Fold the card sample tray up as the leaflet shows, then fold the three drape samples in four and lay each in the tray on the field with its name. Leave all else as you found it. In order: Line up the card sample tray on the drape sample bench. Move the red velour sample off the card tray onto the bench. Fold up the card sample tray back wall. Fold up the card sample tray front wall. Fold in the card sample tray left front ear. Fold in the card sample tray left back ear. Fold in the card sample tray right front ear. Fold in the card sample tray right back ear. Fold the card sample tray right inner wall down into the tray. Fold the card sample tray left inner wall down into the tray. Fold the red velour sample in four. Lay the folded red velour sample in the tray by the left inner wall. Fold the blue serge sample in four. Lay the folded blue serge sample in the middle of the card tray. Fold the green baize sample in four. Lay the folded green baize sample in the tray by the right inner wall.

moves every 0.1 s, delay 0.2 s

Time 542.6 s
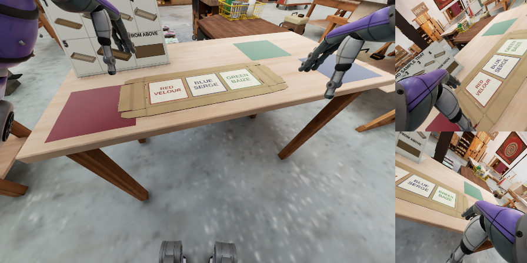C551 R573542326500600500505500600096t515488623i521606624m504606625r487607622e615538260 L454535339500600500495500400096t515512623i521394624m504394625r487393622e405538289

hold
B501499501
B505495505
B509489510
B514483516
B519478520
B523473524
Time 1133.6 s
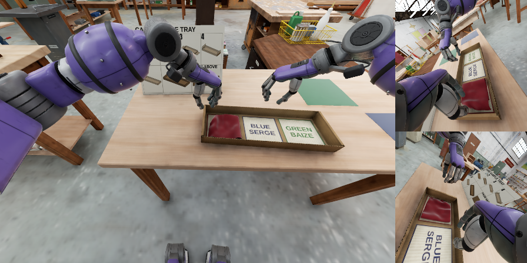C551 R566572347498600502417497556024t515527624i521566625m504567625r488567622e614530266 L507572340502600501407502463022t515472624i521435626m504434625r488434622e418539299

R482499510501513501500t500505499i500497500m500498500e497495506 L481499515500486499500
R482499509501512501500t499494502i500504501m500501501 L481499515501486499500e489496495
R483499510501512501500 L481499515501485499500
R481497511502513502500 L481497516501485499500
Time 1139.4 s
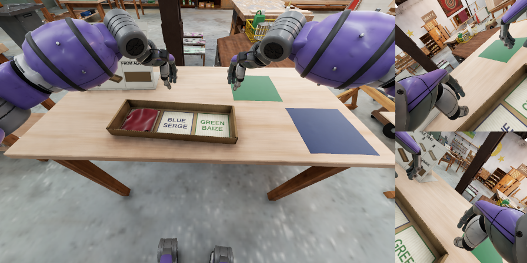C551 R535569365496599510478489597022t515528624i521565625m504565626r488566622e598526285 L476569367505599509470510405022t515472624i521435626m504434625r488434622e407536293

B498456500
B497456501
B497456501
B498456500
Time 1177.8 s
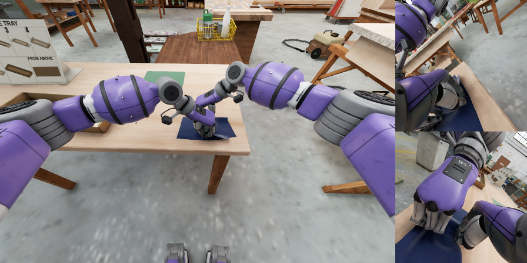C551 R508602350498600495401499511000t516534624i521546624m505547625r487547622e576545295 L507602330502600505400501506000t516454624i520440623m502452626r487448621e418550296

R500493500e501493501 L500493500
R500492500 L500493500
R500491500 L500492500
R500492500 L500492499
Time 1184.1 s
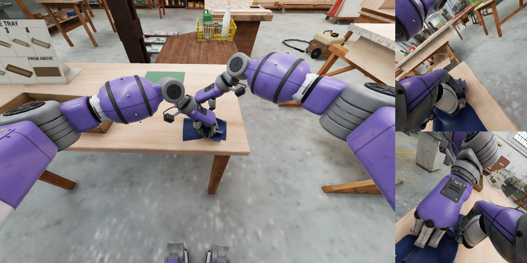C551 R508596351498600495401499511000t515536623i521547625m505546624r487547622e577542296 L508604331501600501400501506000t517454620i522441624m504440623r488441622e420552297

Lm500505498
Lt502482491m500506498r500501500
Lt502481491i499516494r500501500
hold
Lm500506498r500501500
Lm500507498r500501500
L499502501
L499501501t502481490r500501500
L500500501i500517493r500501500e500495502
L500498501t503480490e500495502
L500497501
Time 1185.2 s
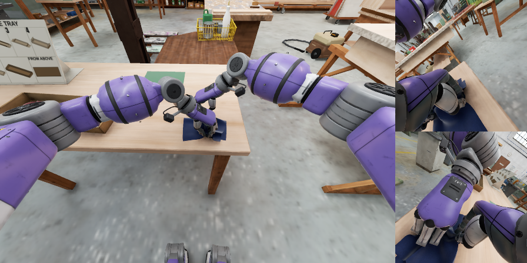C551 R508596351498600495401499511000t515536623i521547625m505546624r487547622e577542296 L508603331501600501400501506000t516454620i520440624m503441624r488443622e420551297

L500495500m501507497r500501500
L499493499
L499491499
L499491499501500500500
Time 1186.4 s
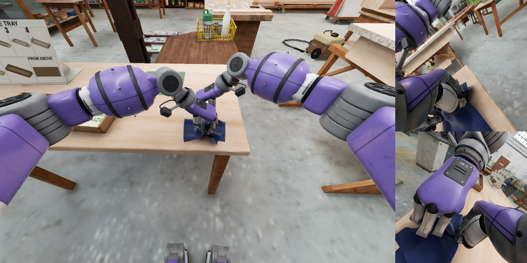C551 R508596351498600495401499511000t515536623i521547625m505546624r487547622e577541296 L507596330501600503400501506000t517454621i522441625m504441624r488444622e418547297

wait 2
R500493500 L500494500
R500486500 L500487500
R500483500 L500483500
R500484500 L499484499
R501485501 L499485499
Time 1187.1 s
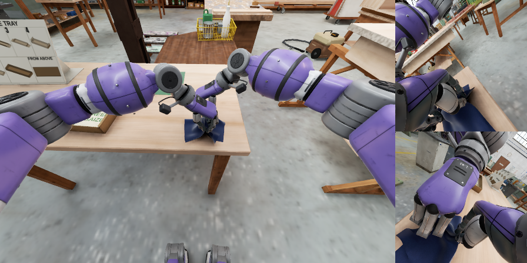C551 R508592351498600495401499511000t515536623i521547625m505546624r487547622e578539296 L507592330501600503400501506000t517454621i522441625m504441624r488444622e418546298

R500484501 L499484500
R500484501 L500484501
R500484500e502489501 L500484500
R500485499e502489501 L500483500e499489502
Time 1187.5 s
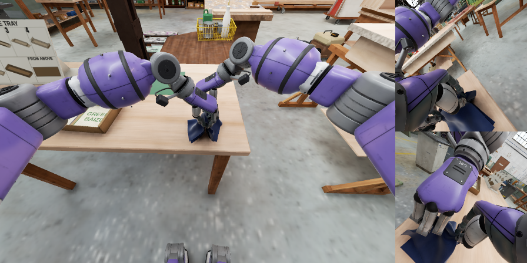C551 R508585351498600495401499511000t515536623i521547625m505546624r487547622e578537296 L507585330501600503400501506000t517454621i522441625m504441624r488444622e418543298

R499485499 L500483500e499488501
R499484500 L500482500
R500484500 L499483500500500500500
R500484499 L499484500
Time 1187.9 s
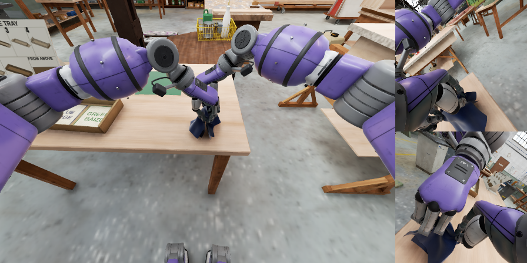C551 R508580351498600495401499511000t515536623i521547625m505546624r487547622e578533296 L507579330501600503400501506000t517454621i522441625m504441624r488444622e418540299

R499483499 L499484500
R499484500 L499485500
R500485500 L499486500
R501491500 L499491500
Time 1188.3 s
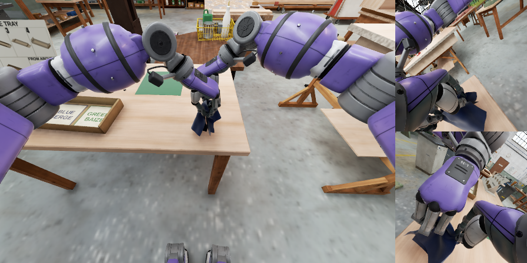C551 R507572351498600495401499511000t515536623i521547625m505546624r487547622e578530297 L506572330501600503400501506000t517454621i522441625m504441624r488444622e418536299

hold
R500500500
hold
hold
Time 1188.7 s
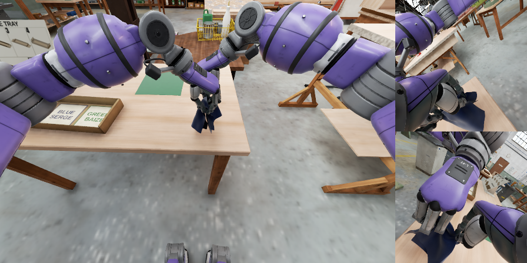C551 R508570350498600495401499511000t515536623i521547625m505546624r487547622e578528296 L506570330501600503400501506000t517454621i522441625m504441624r488444622e418535300

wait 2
R500500501 L501500499
R500500503 L501500498
R500500504 L500500497
R500500504 L500500496
R501500503 L500500496
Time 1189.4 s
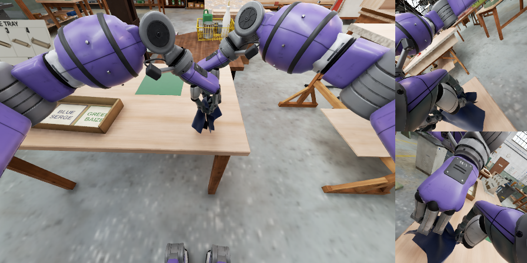C551 R507570351498600495401499511000t515536623i521547625m505546624r487547622e577528297 L506570330501600503400501506000t517454621i522441625m504441624r488444622e417535299

R501500503 L500500497
L500499498
hold
hold
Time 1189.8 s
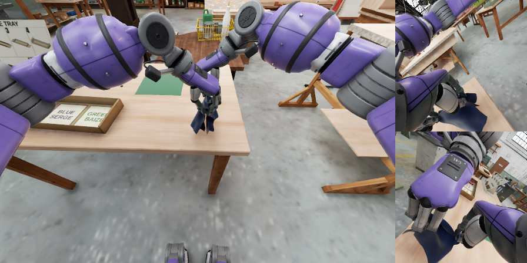C551 R508570352498600494401499511000t515536623i521547625m505546624r487547622e577528297 L506570329501600503400501505000t517454621i522441625m504441624r487443622e417535299

hold
hold
hold
hold
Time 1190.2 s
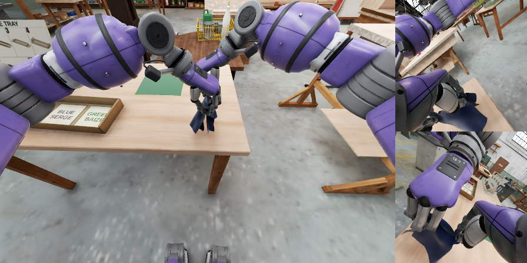C551 R508570352498600494401499511000t515536623i521547625m505546624r487547622e577528297 L506570329501600503400501505000t517454621i522441625m504441624r487443623e417535299

R501507502500501497500 L501506499500501497500
R502513502500502494500 L502512499500501494500
R502517502500502492500 L501516499500502493500
R502517502500502492500 L501516499500502493500
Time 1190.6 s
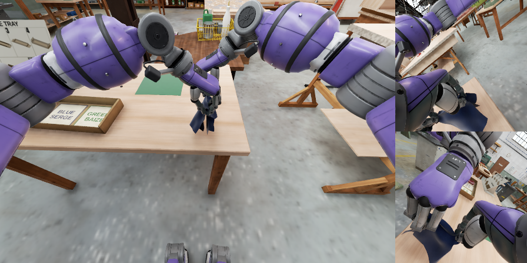C551 R508571352501600494401501512000t515536623i521547625m505546624r487547622e576529298 L507571329504600503400504506000t517454621i522441625m504441624r487443623e416538298

R503517501499503492500 L501516499500502493500e494513494
R504517502499503492500 L502516500500502493500e495512495
R503516502500502492500e493498503 L502516499499502493500
R503516502500502492500e492498503 L501517499499502493500
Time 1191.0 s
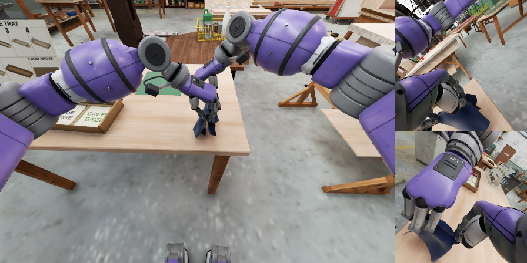C551 R509578352511599492402512515000t515536623i521547625m505546624r487547622e573529298 L508578329513599503401513508000t517454621i522441625m504441624r487443623e414543296

R502510502e495498501 L500510499
Re498500500
hold
hold
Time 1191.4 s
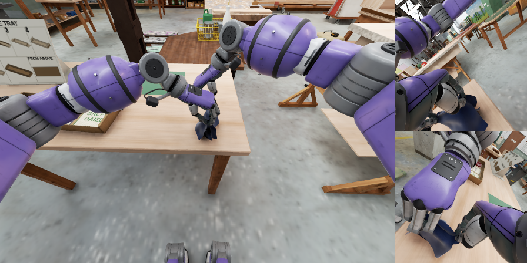C551 R510583353519598491404520517000t515536623i521547625m505546624r487547622e571528299 L508583329521598501403521510000t517454621i522441625m504441624r487443623e413547294

hold
L500499499 B500502500
B500505500
B501510500
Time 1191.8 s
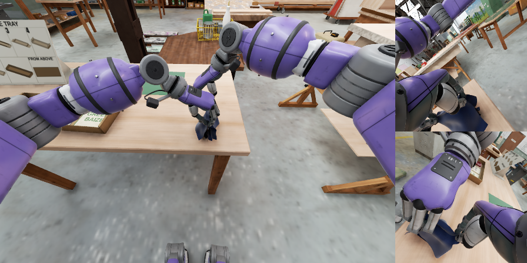C551 R510583353519598491404520517000t515536623i521547625m505546624r487547622e571529299 L508583329521598501403520510000t517454621i522441625m504441624r487443623e413547295

B501515500
B502519500
B502523500
B502527500
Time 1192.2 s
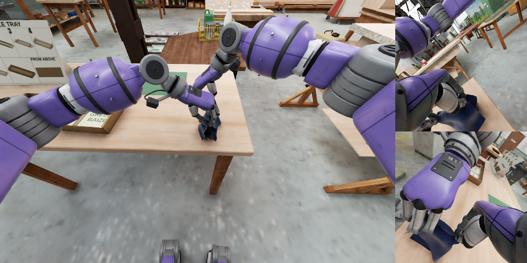C551 R510583353519598491404520517000t515536623i521547625m505546624r487547622e572529299 L508583329521598501403520510000t517454621i522441625m504441624r487443623e414547294

B502530500
B502533500
B503535500
B503537500
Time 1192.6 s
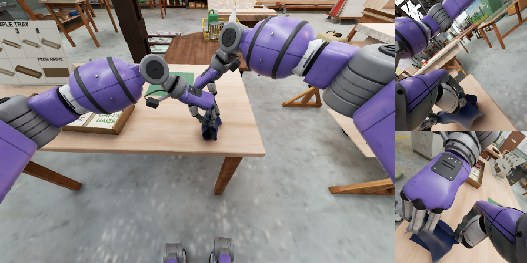C551 R510583353519598491404520517000t515536623i521547625m505546624r487547622e571529299 L508583329521598501403520510000t517454621i522441625m504441624r487443623e413547295

B503539501
B503539501
B503540500
B503540500
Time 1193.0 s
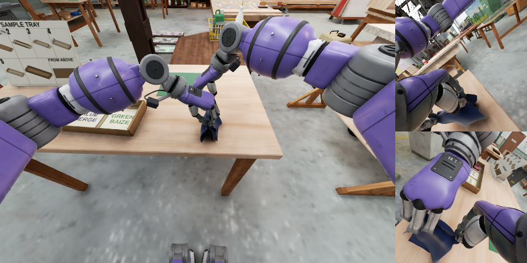C551 R510583353519598491404520517000t515536623i521547625m505546624r487547622e573529299 L508583329521598501403521510000t517454621i522441625m504441624r487443623e415547294

B503539500
B503537500
B503535500
B502532500
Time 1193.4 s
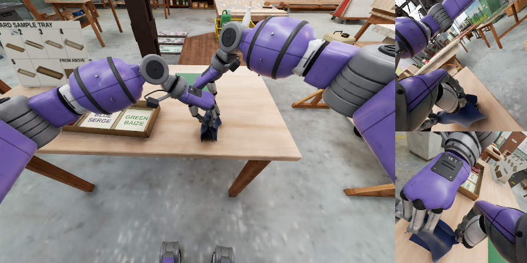C551 R510583353519598491404520517000t515536623i521547625m505546624r487547622e571529299 L508583329521598501403521510000t517454621i522441625m504441624r487443623e413547295

B502530500
B502526500
B502522500
B501519500
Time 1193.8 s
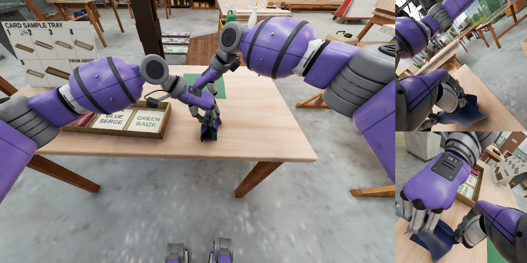C551 R510583353519598491404521517000t515536623i521547625m505546624r487547622e572529299 L508583329521598501403521510000t517454621i522441625m504441624r487443623e414547295

B501514500
B501510500
hold
hold
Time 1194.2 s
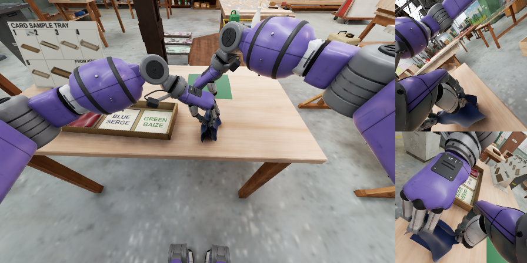C551 R510583353519598491404521517000t515536623i521547625m505546624r487547622e572529299 L508583329521598501403521510000t517454621i522441625m504441624r487443623e414547295

hold
hold
hold
R500500500500500500500 L500500500
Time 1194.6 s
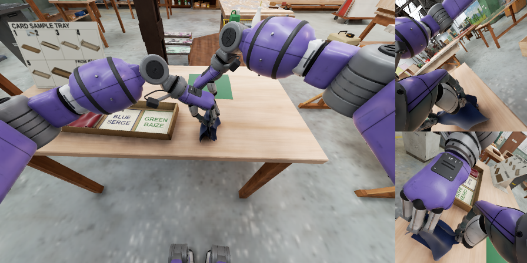C551 R510583353519598491404520517000t515536623i521547625m505546624r487547622e571529299 L508583329521598501403520510000t517454621i522441625m504441624r487443623e413547295

R500500500 L500500500
hold
hold
hold
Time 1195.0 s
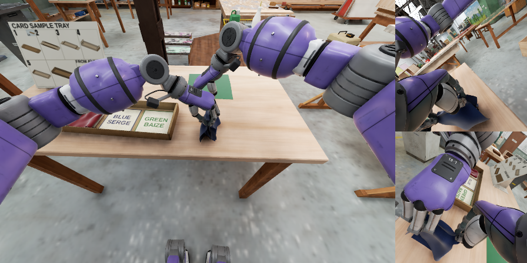C551 R510583353519598491404520517000t515536623i521547625m505546624r487547622e571528299 L508583329521598501403520510000t517454621i522441625m504441624r487443623e413547295

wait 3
B500501500
B500504500
B501509500
B502513500
B502517500
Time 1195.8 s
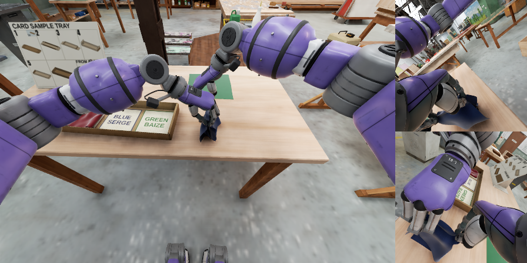C551 R510583353519598491404520517000t515536623i521547625m505546624r487547622e571529299 L508583329521598501403520510000t517454621i522441625m504441624r487443623e413547295

B502520500
B502523500
B502527501
B503530501
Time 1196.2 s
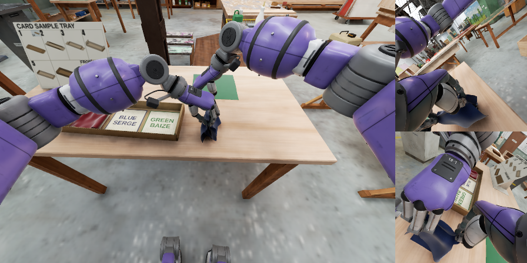C551 R510583353519598491404520517000t515536623i521547625m505546624r487547622e571528299 L508583329521598501403520510000t517454621i522441625m504441624r487443623e413547295

B503532500
B504534500
B504537500
B504538501
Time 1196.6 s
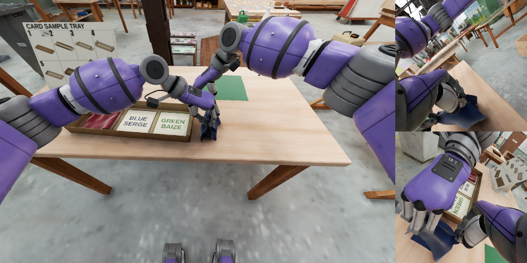C551 R510583353519598491404520517000t515536623i521547625m505546624r487547622e573528299 L508583329521598501403520510000t517454621i522441625m504441624r487443623e415547294

B503540501
B504540501
B504540500
B504541500
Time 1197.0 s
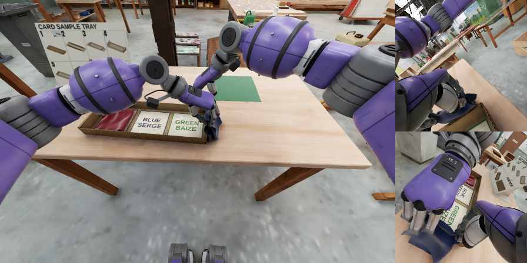C551 R510583353519598491404520517000t515536623i521547625m505546624r487547622e573528299 L508583329521598501403521510000t517454621i522441625m504441624r487443623e415547294

B504540500
B504540501
B504539501
B504538500
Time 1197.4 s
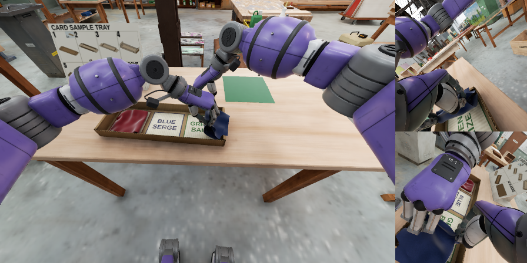C551 R510583353519598491404520517000t515536623i521547625m505546624r487547622e571528299 L508583329521598501403521510000t517454621i522441625m504441624r487443623e414547295

B504536500
B503534500
B503532501
B502529500
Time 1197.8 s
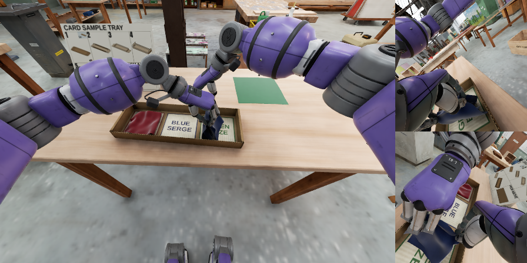C551 R510583353519598491404520517000t515536623i521547625m505546624r487547622e571528299 L508583329521598501403521510000t517454621i522441625m504441624r487443623e413547295

B502526500
B502523500
B502519501
B502516501
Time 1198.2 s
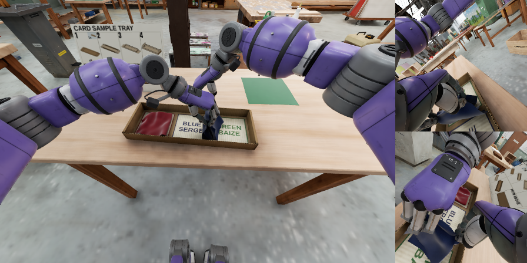C551 R510583353519598491404520517000t515536623i521547625m505546624r487547622e572528299 L508583329521598501403521510000t517454621i522441625m504441624r487443623e414547295

B502512500
B501508500
hold
hold
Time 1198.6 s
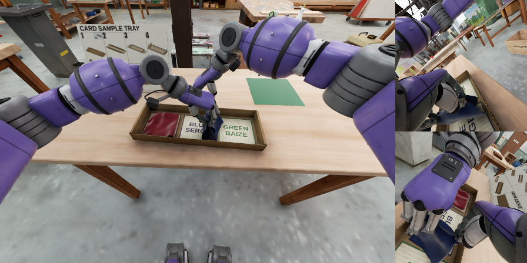C551 R510583353519598491404520517000t515536623i521547625m505546624r487547622e572528299 L508583329521598501403521510000t517454621i522441625m504441624r487443623e414547294

hold
hold
hold
R500500500 L500500500
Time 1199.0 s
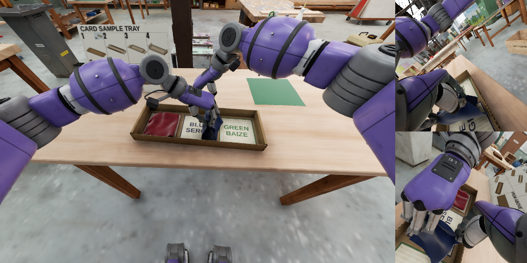C551 R510583353519598491404520517000t515536623i521547625m505546624r487547622e571528299 L508583329521598501403520510000t517454621i522441625m504441624r487443623e413547295

hold
hold
hold
R509496499501500502500 L506494499500500502500
R518491498503501503500 L514489499500501504500
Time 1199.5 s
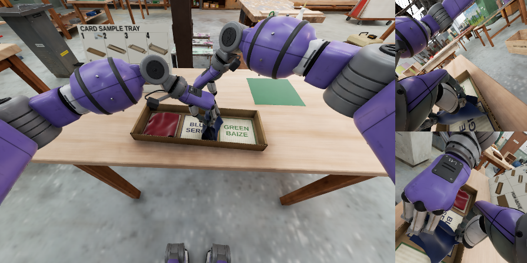C551 R510583353519598491404520517000t515536623i521547625m505546624r487547622e571528299 L508583329521598501403520510000t517454621i522441625m504441624r487443622e413547295

R524488498504501504500 L520486498500502505500
R524489498503501504500 L521487497500502504500
R525494497502500501500 L523493497
R528499496 L526498497500500499500
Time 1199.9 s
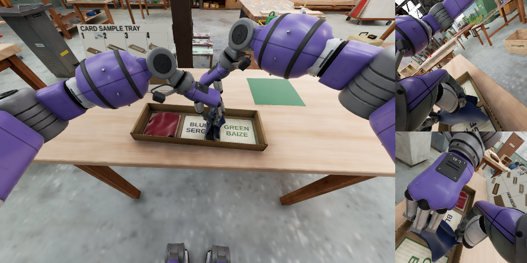C551 R517579352515599495403515519000t515536623i521547625m505546624r487547622e581528295 L514579329516599501402515512000t517454621i522441625m504441624r487443622e420544299

R530501496501500498500e520497489 L529500497500500498500
R529502496501500497500 L527502497501500497500
R516506498501499495500 L516507498501500495500
R502513499500499493500 L502513499500499493500
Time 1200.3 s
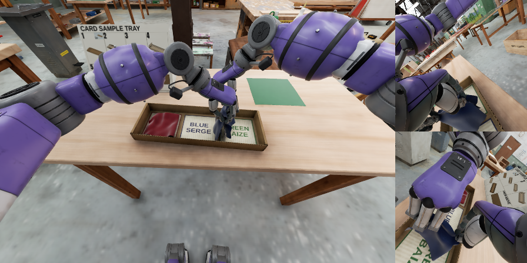C551 R527579350515599496403516519000t515536623i521547625m505546624r487547622e587528292 L523578328516599500402516512000t517454621i522441625m504441624r487443623e427544302

R493515501501499492500 L494515500500499492500
R492515501501499492500 L492516499501500492500
R489515501502499492500 L488515499501500493500e483515488
R482515501502499492500 L483515500501499493500e479514486
